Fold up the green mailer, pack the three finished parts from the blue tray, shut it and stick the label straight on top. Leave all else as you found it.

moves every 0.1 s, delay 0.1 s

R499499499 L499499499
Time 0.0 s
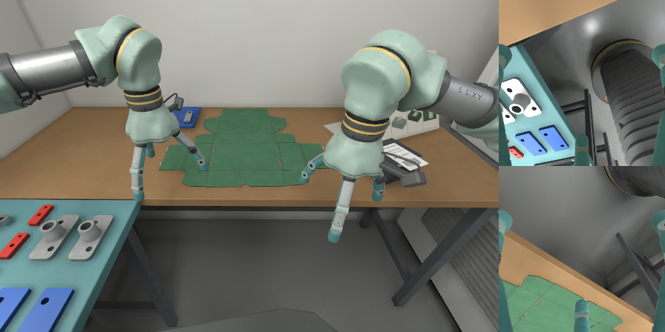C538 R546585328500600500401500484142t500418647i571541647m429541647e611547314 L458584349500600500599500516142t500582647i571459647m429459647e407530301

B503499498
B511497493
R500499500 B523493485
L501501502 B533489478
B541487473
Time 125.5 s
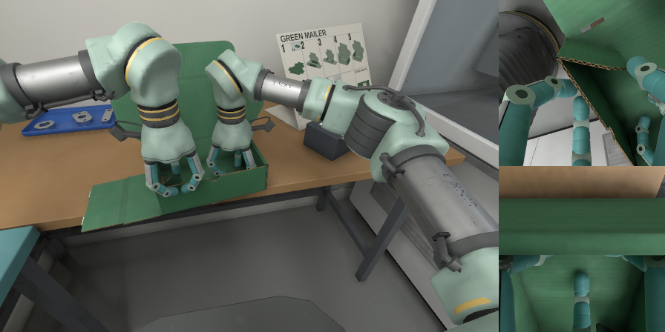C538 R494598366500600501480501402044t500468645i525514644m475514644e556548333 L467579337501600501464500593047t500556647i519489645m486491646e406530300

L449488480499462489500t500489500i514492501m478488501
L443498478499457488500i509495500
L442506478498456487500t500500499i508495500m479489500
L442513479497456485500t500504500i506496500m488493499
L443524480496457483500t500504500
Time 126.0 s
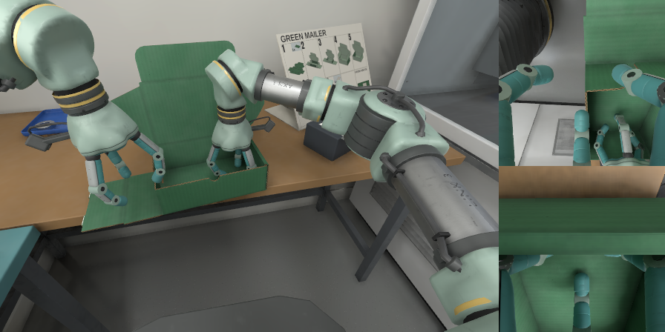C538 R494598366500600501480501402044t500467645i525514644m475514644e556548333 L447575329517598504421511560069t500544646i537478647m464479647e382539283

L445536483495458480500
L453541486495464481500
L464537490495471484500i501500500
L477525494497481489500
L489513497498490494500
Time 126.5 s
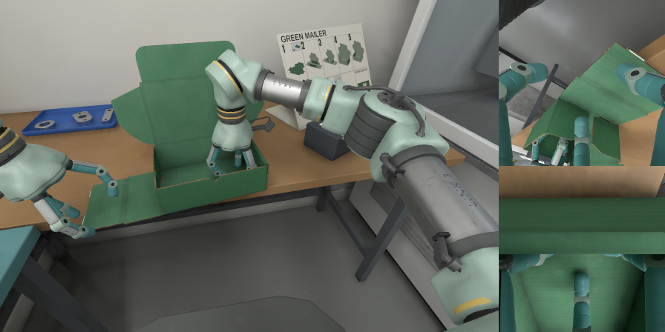C538 R495598366500600501479501402044t500467645i525514644m475514644e557548333 L428590323537592512407536511077t500547647i540476647m459477646e366557261

hold
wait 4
L501500500
L501500501
hold
hold
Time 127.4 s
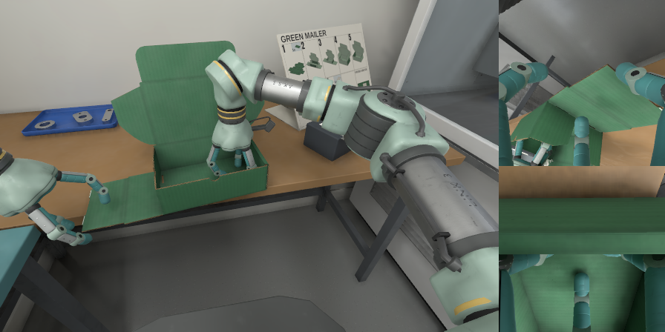C538 R495598366500600501479501402044t500467645i525514644m475514644e556548333 L426592323540591513408540506077t500547647i540477647m459477646e365559259

hold
L502508500
L502516500
L502523500
L503523500
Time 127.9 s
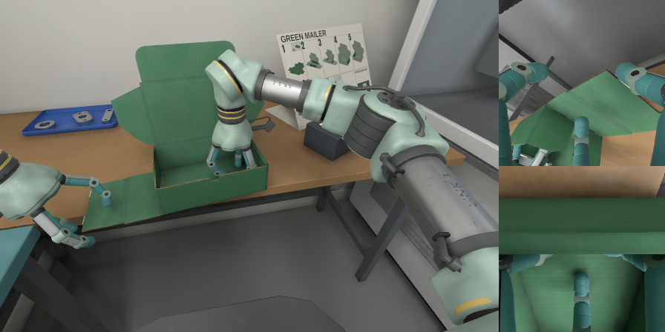C538 R495598366500600501480501402044t500467645i525514644m475514644e556548333 L426595323540591513408540506077t500547647i540477647m459477646e365560259

L510515502
L517505504
L516499504
L510496503
L505491500502504500500
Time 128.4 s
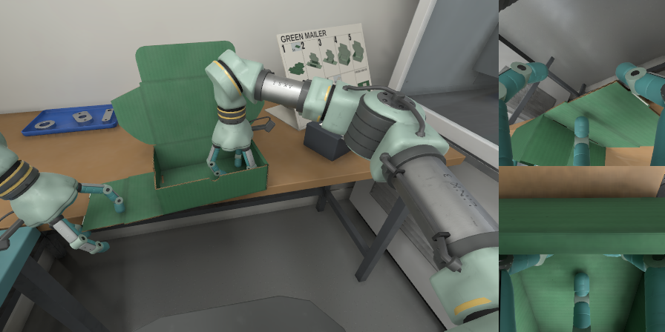C538 R495598366500600501480501402044t500467645i525514644m475514644e556548333 L430600324540591513408540506078t500547647i540477647m459477646e366563262

L503484497504509501500
L505473494508518503500
L508464493511526505500t500499500
L512458493514534507500
L515458493515539509500
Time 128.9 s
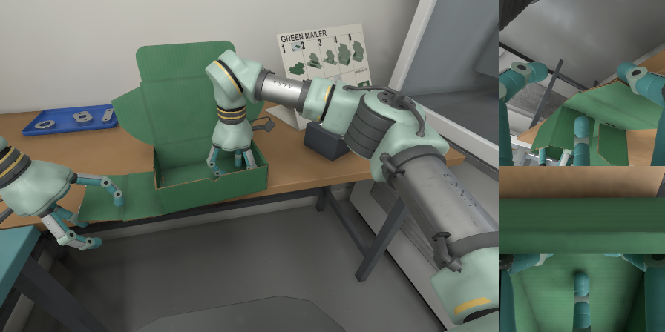C538 R495598366500600501479501402044t500467645i525514644m475514644e557548333 L432591323540591513411535529078t500548647i540477647m459476646e366559262

L518460496516542509500t500498500
L521463499516543509500
L524467502517544507500
L527472504517544506500
L529478507519543503500
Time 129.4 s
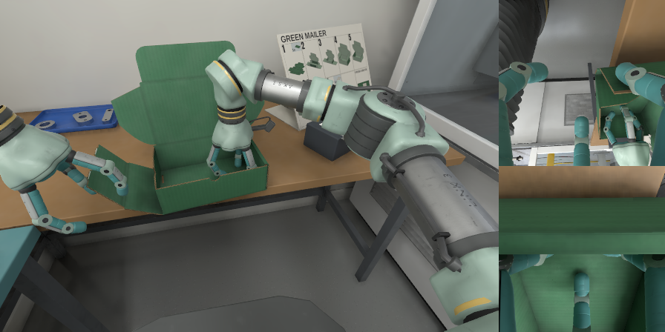C538 R495598366500600501479501402044t500467645i525514644m475514644e556548333 L440575322536592513446510584077t500547647i540477647m459476646e371547271

L530484509519541500500
L527491509517534498500
L523496508515527497500
L518499507513521496500
L515500508514519494500
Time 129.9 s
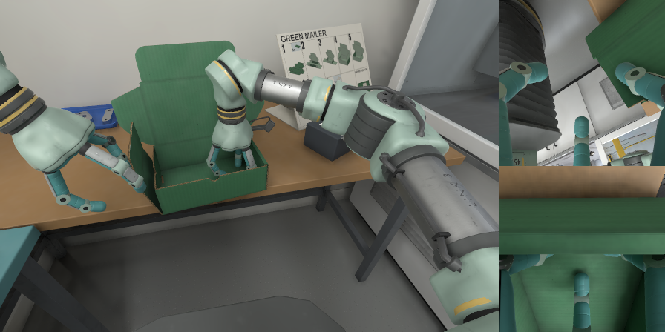C538 R494598366500600501479501402044t500467645i525514644m475514644e556548333 L451571325544588515491488599077t500547647i540477647m459476646e375547276

L515503510519524491500
L516508514525529490500
L516515518529534492500
L515521520530536498500t500501500
L513523520525534509500
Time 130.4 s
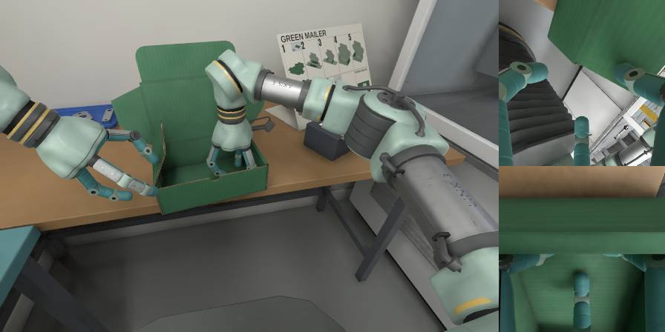C538 R495598366500600501479501402044t500467645i525514644m475514644e557548333 L457575331561576521527455585076t500544646i541477647m459476646e374557276

L513523519519529521500t500503501
L512521515510518534500t500503501
L510519510503506542500t500497500i496502500m504502500
L507518508501493541500t500495500m504503500
L504517507501485535500t500491500i492504500m507505500
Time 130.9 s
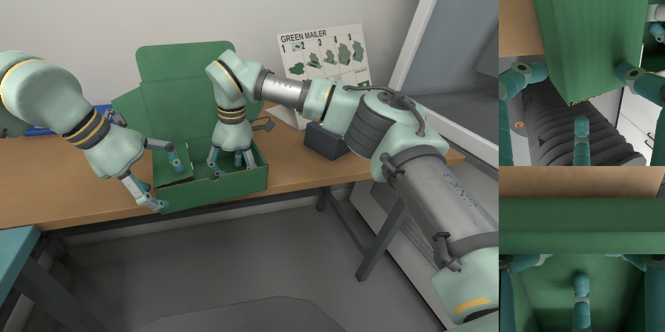C538 R495598366500600501480501402044t500467645i525514644m475514644e556548333 L460583337535591520563461567074t500545647i539477647m461477646e382551286

L501513506501484523500t500488500i490506500m510506500
L499508505500488512500t500498500i497502500m503502500
L497506502501492505500t500497499i495503499m505502499
L496506499503496502500
L497506496504498502500t500492498i492505498m508504498
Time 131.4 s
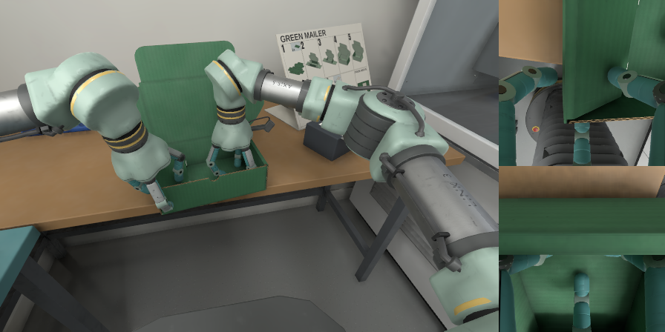C538 R494598366500600501480501402044t500467645i525514644m474514644e556548333 L459589339506596526559476577056t500538646i530482646m469482646e393540294

L497507495504499502500t500492499m506504499
L497507495504499502500
L496507494504500502500t500493499m503502500
L496507493504500502500t500493499i498501500m503501500
L496507493504500501500t500493499i498501500m503501500
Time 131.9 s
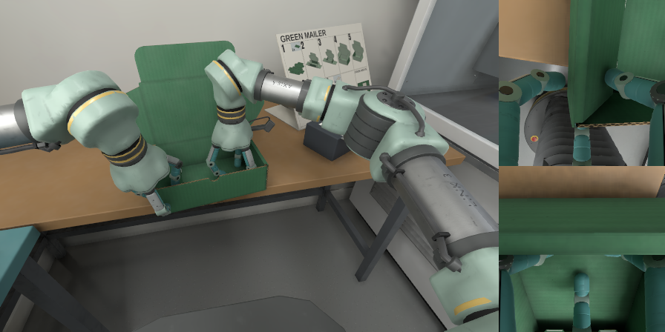C538 R494598366500600501480501402044t500467645i525514644m474515644e556548333 L458591338504595532559472576044t500534646i524486645m476486645e391541293

Lt500493499i498501500m502501500
Lt500493499i497501500m502502500
Lt500492498i496502499m503502499
Lt500491498i495503498m505503498
Lt500491498i494504498m506503498
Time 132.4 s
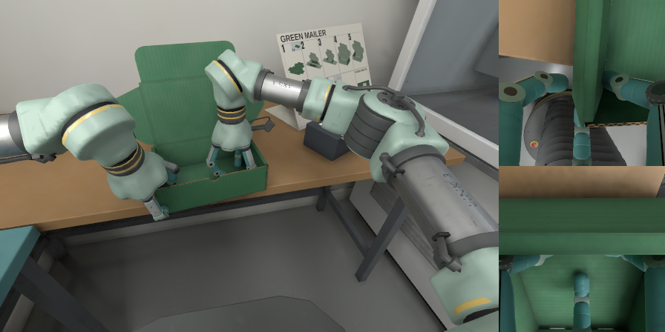C538 R494598366500600501480501402044t500467645i525514644m474515644e556548333 L457593336503594534559470575033t500529646i519489644m480489644e390542292

Lt500491497i494503498m506503498
Lt500491497i494503498m506503498
Lt500490497i494503498m507504497
Lt500491497i495503498m508505497
Lt500491498i494504498m510505496
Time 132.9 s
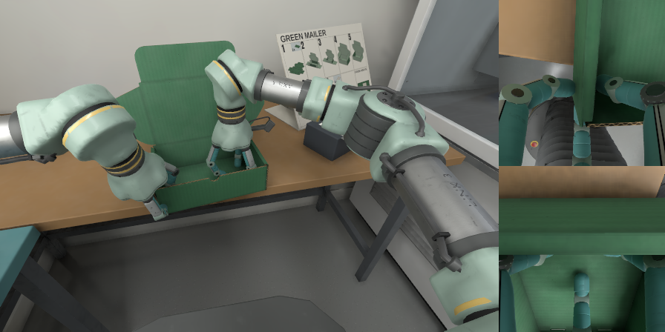C538 R494598366500600501480501402044t500467645i525514644m474515644e556548333 L457593336503594534559471575021t500522644i513492642m484491643e390542292

Lt500490497i493504497m511506495
Lt500489496i491505496m512507494
L499500500t500488496i490506495m514508494
Lt500487495i489506494m515508493
Lt500486494i488507493m516508492
L498500500501500497500i487507493m516509491
L497499500502500493500t500485493i486508492m517509490
L497499499503500491500t500484493i485508491m518510489
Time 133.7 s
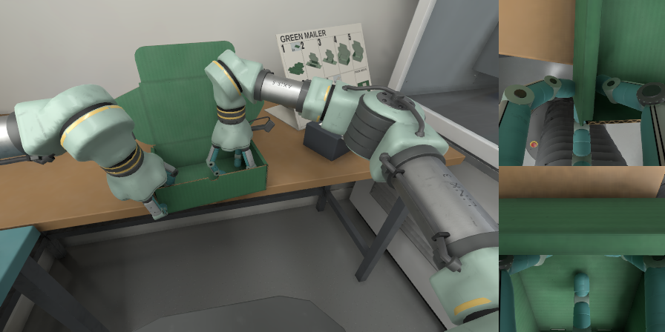C538 R494598366500600501480501402044t500467645i525514644m474514644e556548333 L457593336506593535559468575019t500521645i512492643m485491644e388543291

L497499499503500491500t500483492i484509490m519510488
L498498499
L498498500501499496500t500481491i482509489m520511487
L499498500t500480490i482510488m521511486
Li481510487m522512486
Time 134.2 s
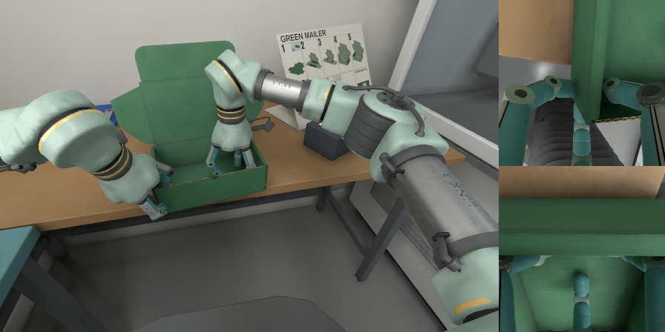C538 R494598366500600501480501402044t500468645i524514644m474515644e556548333 L457593336513592537556462574018t500521646i512493643m486492644e385547289

hold
hold
hold
L500501500500500501500
L500505501500500503500
